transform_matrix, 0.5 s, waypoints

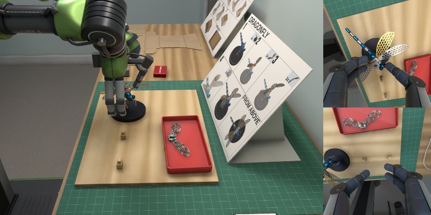R 490 -226 159, 0 0 -100, -1 -100 0, 32, tips 0 -25 145, 12 24 147, -12 24 147. L 498 -40 119, 0 0 -100, 95 -32 0, 39, tips 0 28 145, 12 -29 147, -12 -29 146. Base. Camera 569 -835 544, 3 84 -54, 100 -4 0
right matrix: 1.000 -0.008 -0.001 0.490 -0.008 -1.000 -0.002 -0.226 -0.001 0.002 -1.000 0.159; gripper: 0.032; thumb: 0.000 -0.025 0.145; index: 0.012 0.024 0.147; middle: -0.012 0.024 0.147
left matrix: 0.320 0.947 0.002 0.498 0.947 -0.320 0.000 -0.040 0.001 0.002 -1.000 0.119; gripper: 0.039; thumb: 0.000 0.028 0.145; index: 0.012 -0.029 0.147; middle: -0.012 -0.029 0.146
base: 0.000 0.000 0.000

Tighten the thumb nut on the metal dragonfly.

right matrix: 1.000 -0.008 -0.001 0.490 -0.008 -1.000 -0.001 -0.226 -0.001 0.001 -1.000 0.159; gripper: 0.033; thumb: 0.000 -0.026 0.145; middle: -0.012 0.025 0.147
left matrix: 0.059 0.998 -0.001 0.495 0.998 -0.059 0.002 -0.039 0.002 -0.001 -1.000 0.122; thumb: 0.000 0.029 0.145; index: 0.012 -0.027 0.146; middle: -0.012 -0.028 0.147
